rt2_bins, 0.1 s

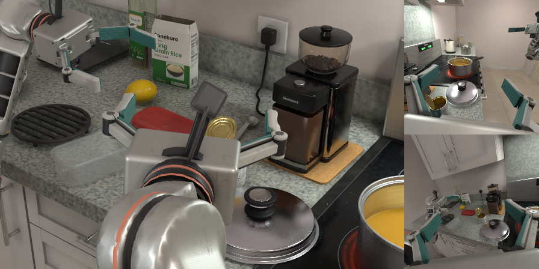R 433 80 389, 27 96 -7, 96 -27 -6, 144. L 379 480 278, 73 -68 -9, -68 -71 -17, 144. Camera 323 -549 720, 15 86 -49, 99 -17 2

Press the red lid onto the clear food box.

0 128 128 128 128 128 128 0 124 133 124 134 138 128 0
